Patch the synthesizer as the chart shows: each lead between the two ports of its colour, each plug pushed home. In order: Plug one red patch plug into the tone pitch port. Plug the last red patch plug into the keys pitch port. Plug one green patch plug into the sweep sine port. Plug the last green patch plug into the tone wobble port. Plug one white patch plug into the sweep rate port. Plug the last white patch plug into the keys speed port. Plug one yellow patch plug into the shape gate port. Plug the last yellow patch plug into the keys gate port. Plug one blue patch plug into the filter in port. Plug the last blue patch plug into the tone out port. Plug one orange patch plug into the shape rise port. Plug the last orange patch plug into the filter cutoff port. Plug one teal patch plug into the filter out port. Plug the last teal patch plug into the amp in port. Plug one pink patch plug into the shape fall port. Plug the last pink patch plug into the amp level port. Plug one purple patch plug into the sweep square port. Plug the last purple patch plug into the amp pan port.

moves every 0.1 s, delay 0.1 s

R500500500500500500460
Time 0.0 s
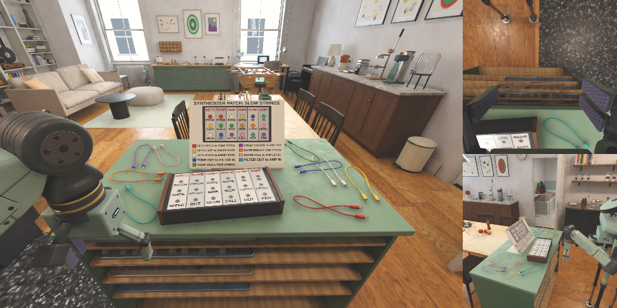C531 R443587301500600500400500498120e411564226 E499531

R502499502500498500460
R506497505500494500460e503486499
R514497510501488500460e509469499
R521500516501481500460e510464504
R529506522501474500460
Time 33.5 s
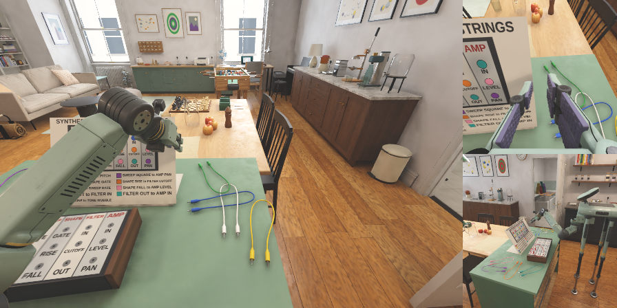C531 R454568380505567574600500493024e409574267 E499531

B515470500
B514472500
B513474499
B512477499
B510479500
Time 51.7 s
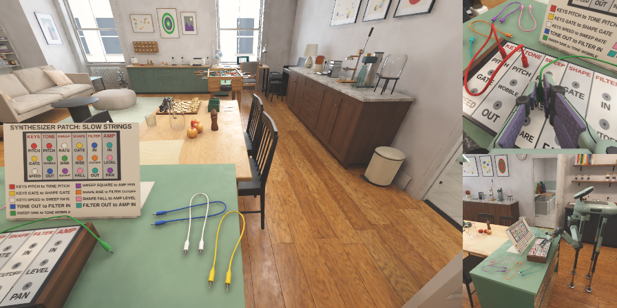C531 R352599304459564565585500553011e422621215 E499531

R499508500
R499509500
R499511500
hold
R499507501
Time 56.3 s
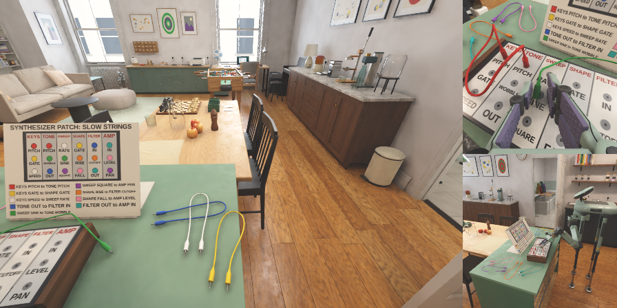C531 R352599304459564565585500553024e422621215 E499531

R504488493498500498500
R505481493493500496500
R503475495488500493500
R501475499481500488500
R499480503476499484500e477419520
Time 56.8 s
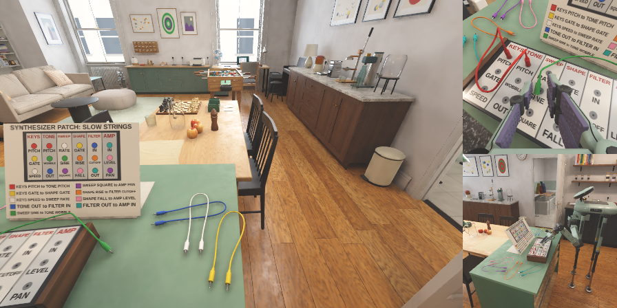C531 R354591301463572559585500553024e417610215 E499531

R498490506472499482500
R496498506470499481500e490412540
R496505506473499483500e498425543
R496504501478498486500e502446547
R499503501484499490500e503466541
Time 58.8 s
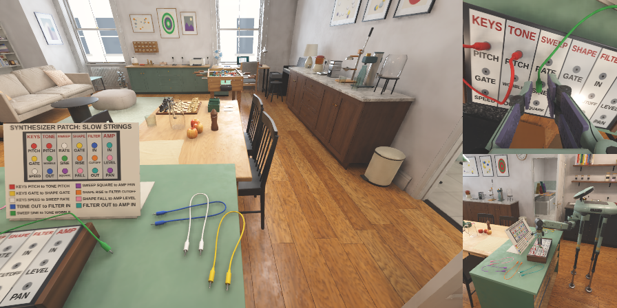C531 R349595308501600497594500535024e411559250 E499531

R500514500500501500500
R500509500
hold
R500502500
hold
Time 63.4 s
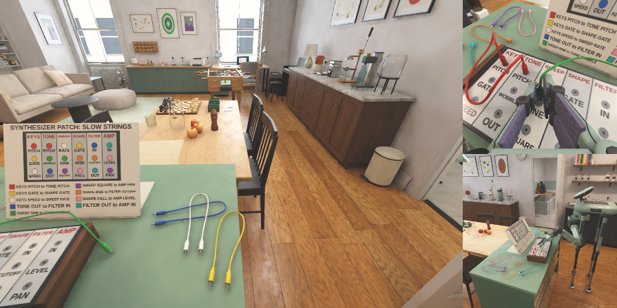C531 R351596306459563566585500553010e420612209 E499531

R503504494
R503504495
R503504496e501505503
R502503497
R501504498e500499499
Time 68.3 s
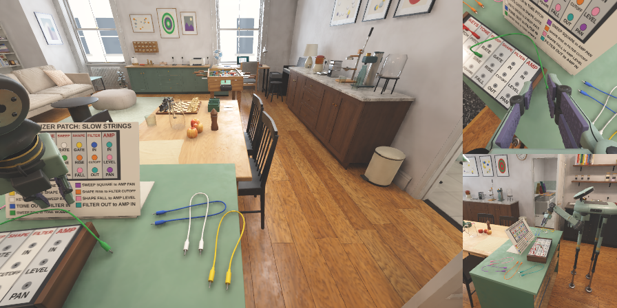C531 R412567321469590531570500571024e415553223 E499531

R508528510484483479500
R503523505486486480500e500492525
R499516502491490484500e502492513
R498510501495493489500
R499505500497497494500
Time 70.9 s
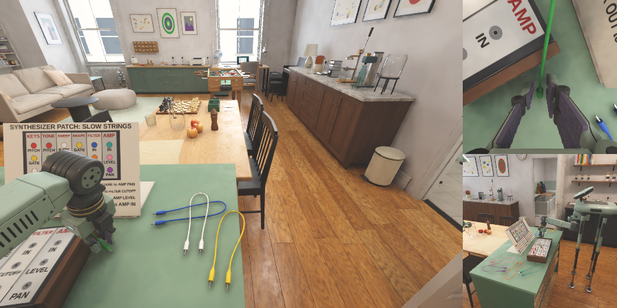C531 R414612326480598508538500593018e412558232 E499531

hold
hold
hold
hold
R500496500
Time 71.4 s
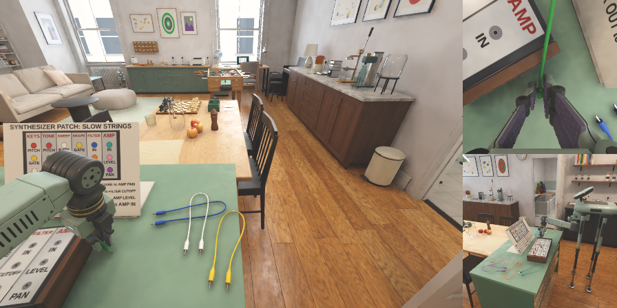C531 R414612326480598508538500593011e412558232 E499531

R501490500500500501500
R504480499500501501500
R507470499501503502500
R509460499502505504500
R513453498502506505500e507481497
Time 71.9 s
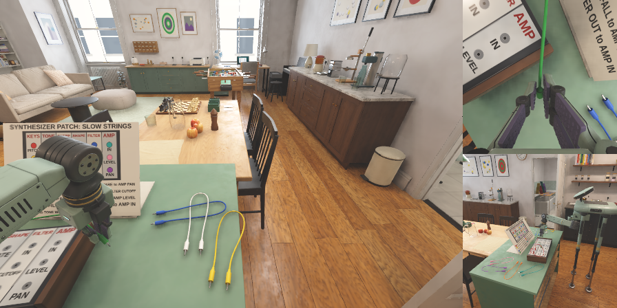C531 R416602326478597510540500591010e413554232 E499531

R512448497503508507500
R508448497504511508500
R497452496505511508500e504495490
R485455494505510508500e502502487
R471462492505509508500
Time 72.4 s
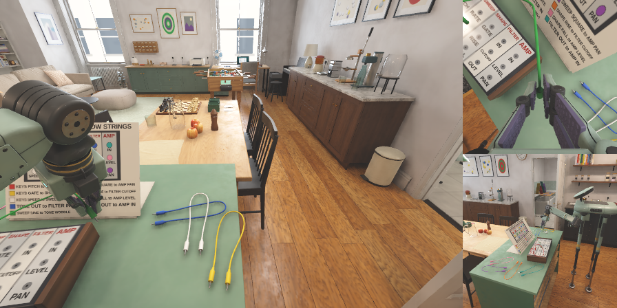C531 R418575324468592522556499583010e417546228 E499531

R460468491505508507500
R454475491505506506500
R450481490504505506500
R447485489505506506500
R447490488505506506500
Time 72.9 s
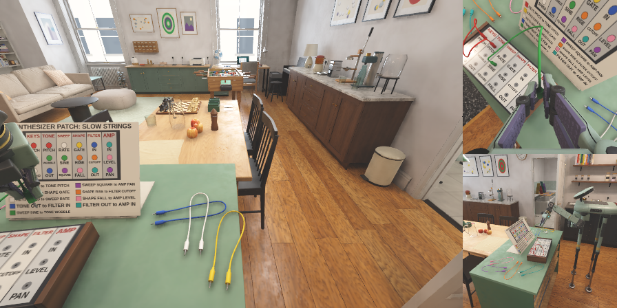C531 R396560319462586534566500575010e417550220 E499531

R446496487505505506500
R446501488505506506500
R446507488506506506500
R447511489506506506500
R449516490506507506500
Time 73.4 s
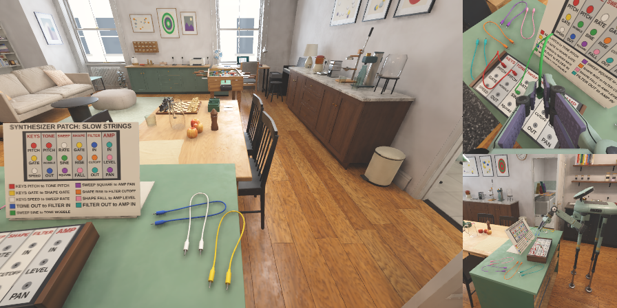C531 R367560313458578547574500567010e416561213 E499531

R449521491507507506500
R455526492507507506500
R459532492506507505500
R467537492506505504500
R476541492505504503500
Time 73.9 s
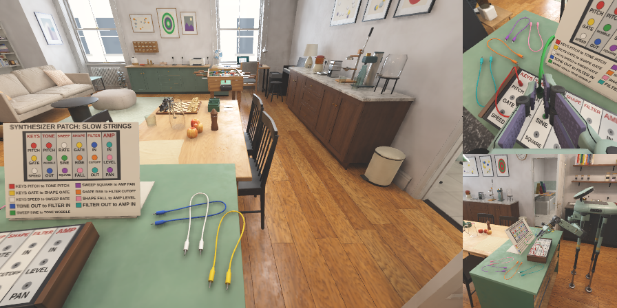C531 R342573308459568560583500556010e414577211 E499531

R486538493503503503500
R493533493
R498525495501501500500
R500518496
R500510498
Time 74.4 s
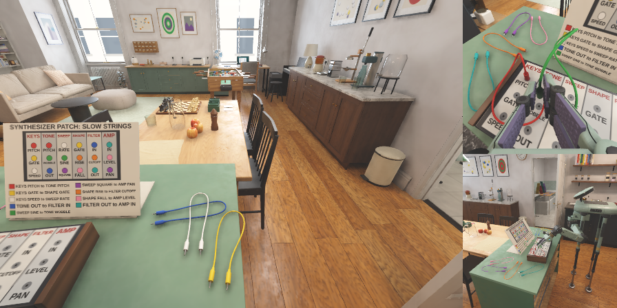C531 R337590305459564565585500553010e416592207 E499531

R500504499
hold
hold
hold
hold
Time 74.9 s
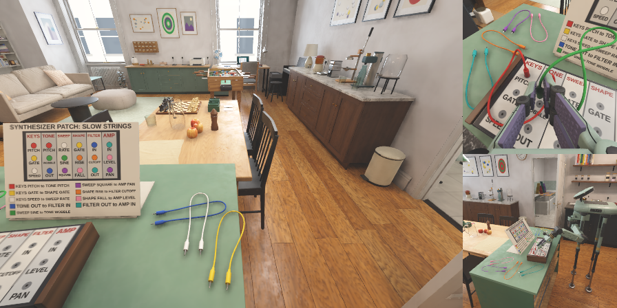C531 R337592304459564565585500553010e417594206 E499531

hold
R500500500500500501500e499509505
Re498518511
Re498518512
R501505497
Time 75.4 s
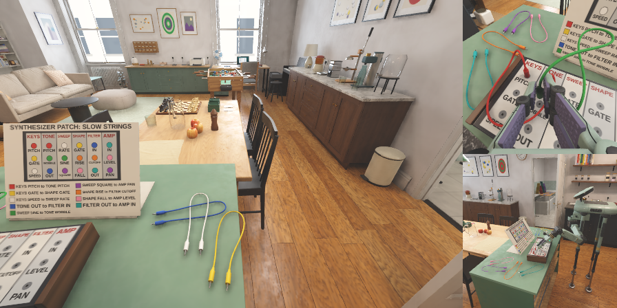C531 R337592304459564565585500553010e416598208 E499531

R503508495
R503509495
R501507498
R500507500
R500507500
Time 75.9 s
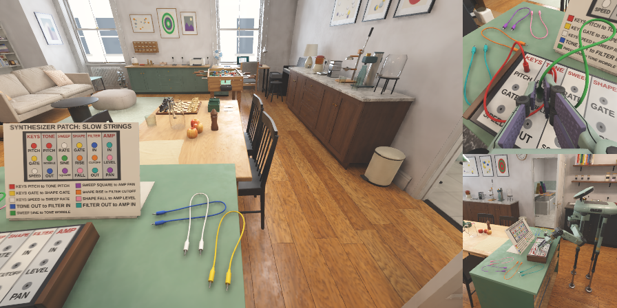C531 R338596303459564565585501553011e418603208 E499531

R501506499
R501505498
R501505499
hold
R500504500496500497500
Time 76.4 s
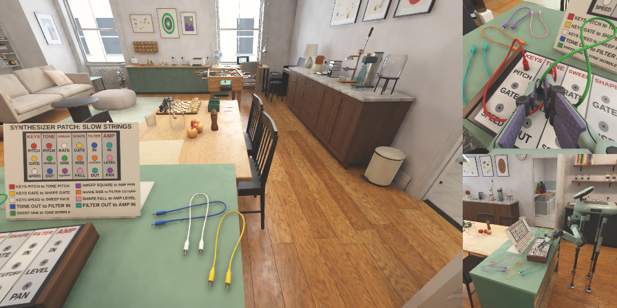C530 R338597303458563566585501553010e418605208 E499531

R500504500492500494500
R500504500493500495500
hold
hold
R501507498
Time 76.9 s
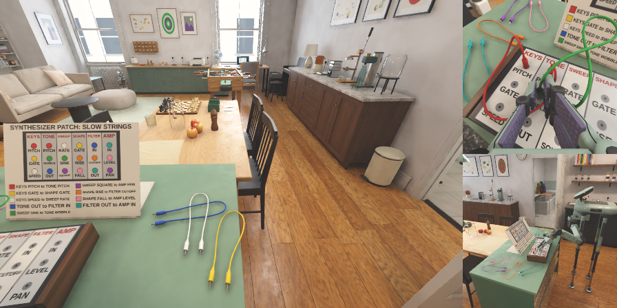C531 R338597303461569562585500553010e416600209 E499531

R501510498
R501512498
R500512499
R500510499
hold
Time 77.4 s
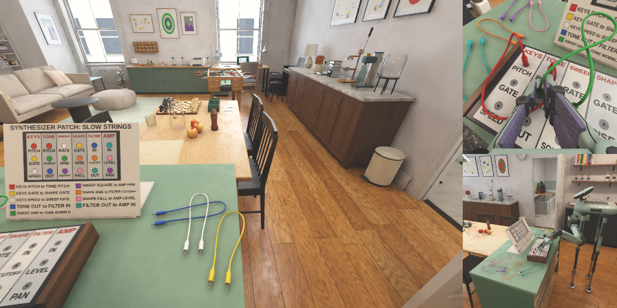C530 R338599303461568562585500553010e417602209 E499531

R500506499
R500502499
R500501499
hold
hold
hold
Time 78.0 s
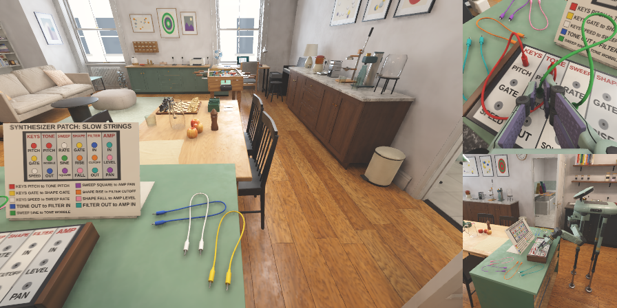C531 R338598303462569561585500553010e417601209 E499531

R500500500500500500500
hold
hold
hold
R500500500500500500515
R500500500500500500513
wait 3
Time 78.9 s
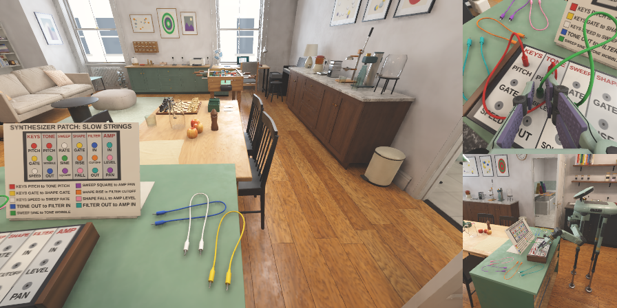C531 R338598302462569561585500553021e417601209 E499531

hold
hold
R502498498499500500500
R504494495498500499500
R506485490498500498500
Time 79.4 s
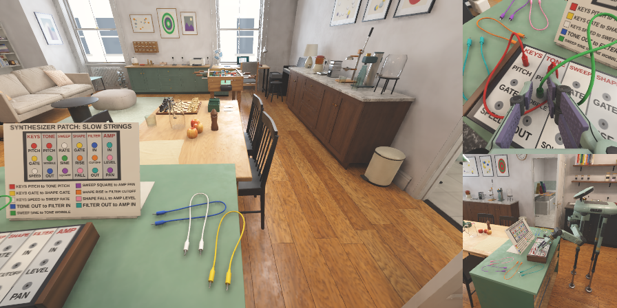C531 R338598302462569561585500553024e417601209 E499531

R508476486497500498500
R513465483495501497500
R517458483494501496500
R522456489493501496500
R528456495492502495500
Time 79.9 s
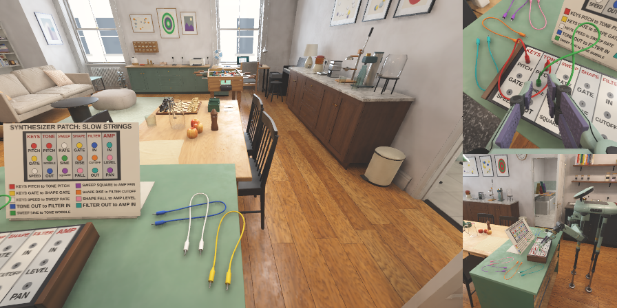C531 R344584295465575556585500552024e416589206 E499531

R536461503492504495500
R542466509493505496500
R546473514495506497500
R548477517495506497500e502476504
R551483518495506497500e505473500
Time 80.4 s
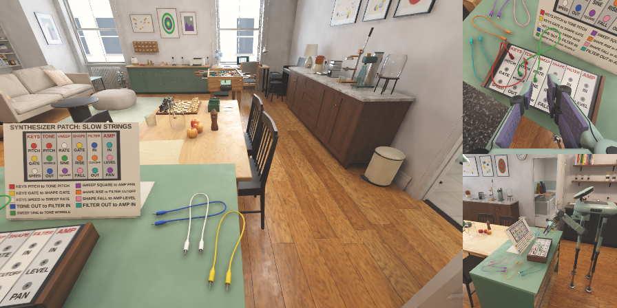C531 R363564297474584548588500547024e416572209 E499531

R553488519495506497500e505475501
R553494518495506497500e507474499
R553500518495507497500e507476500
R553507516495506497500
R553513516494506497500
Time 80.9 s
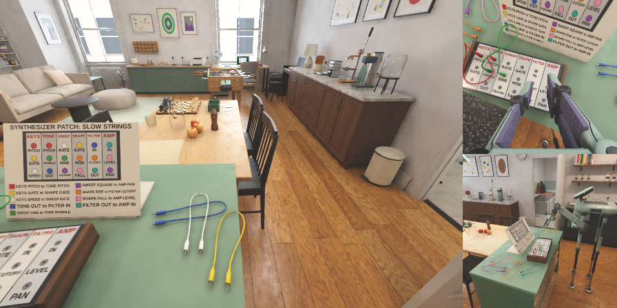C531 R391559306482589543593501537024e419558209 E499531

R552517516493506497500
R552520515493506497500
R551523514493506497500
R550525514492506497500
R550527514491506497500
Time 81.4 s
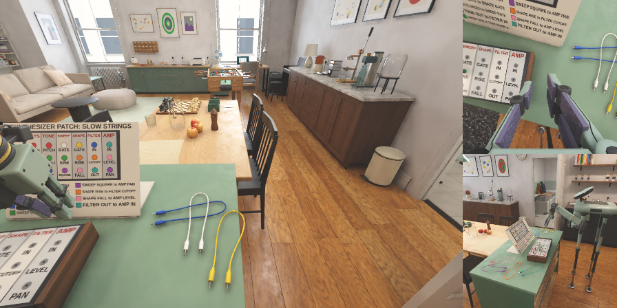C531 R418567313490594533596501527024e418553214 E499531

R548527513491506497500
R547527512491506497500
R547528512491506497500e492499535
R547529512491505498500e493499541
R547529512491505498500
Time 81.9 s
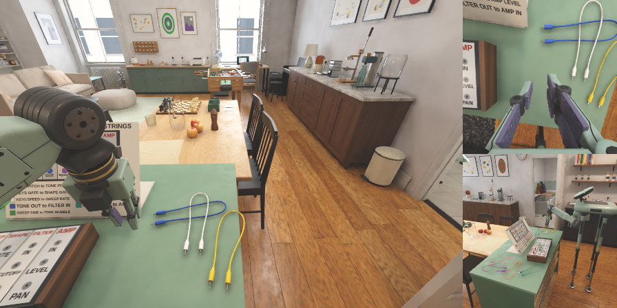C530 R445582320496598517599501517024e415549230 E499531

R547528511492506498500
R547527510492506498500
R543525509493505499500e503497544
R537521508495504499500e500511543
R528516506496503499500e499515536
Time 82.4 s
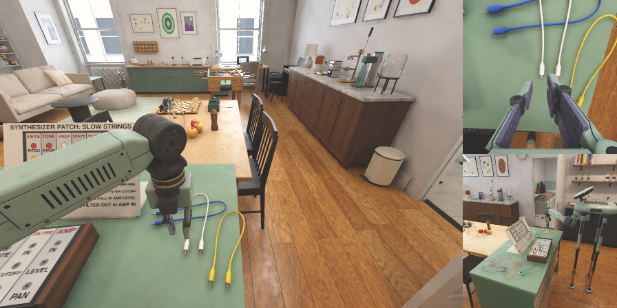C531 R469597326499600501600501507024e416546253 E499531

R518511504497502499500
R510505502
hold
R500500500
hold
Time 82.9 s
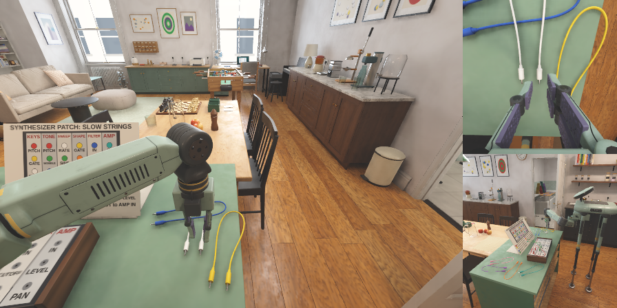C531 R479603327500600497600500504024e416550265 E499531

hold
R499507503
R499516508
R499524510
R499529510500499500500
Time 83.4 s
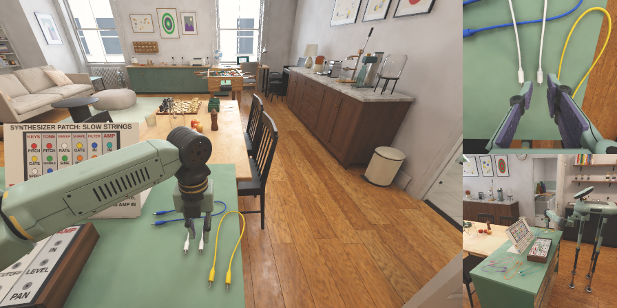C530 R478606329500600497600500504024e416552266 E499531

R500526507
R500517502
R500508500
hold
hold
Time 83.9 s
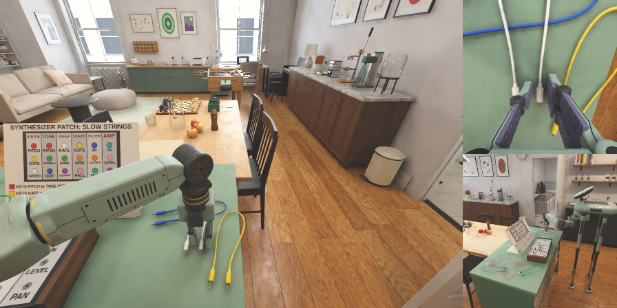C531 R478617332500600497600500505024e415556269 E499531

R500500500500500500476
hold
hold
hold
hold
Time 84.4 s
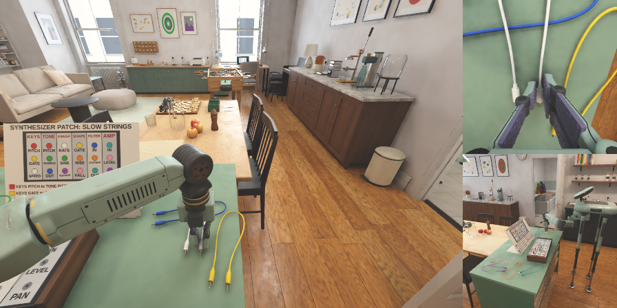C531 R478617332500600497600500505011e415556269 E499531

hold
hold
hold
hold
R499495502
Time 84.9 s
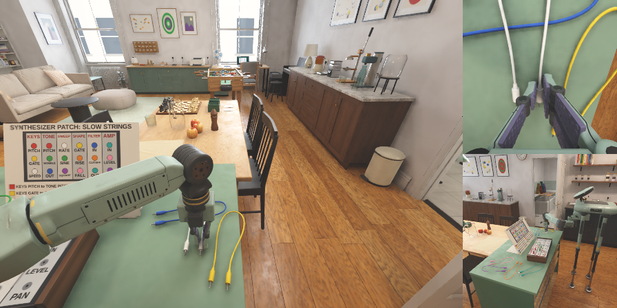C531 R478617332500600497600500505010e415556269 E499531

R499489505501500500500
R498479509503500500500
R497469513504501500500
R496459519508501500500
R496454522511501501500
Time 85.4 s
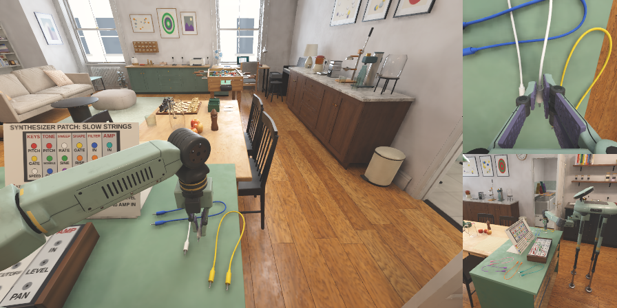C531 R477606336500600501600499504010e416553269 E499531

R494450525516501501500
R494451526519502501500
R492451527521502501500
R493451527522501501500e497504494
R492450528522500500500e495514502
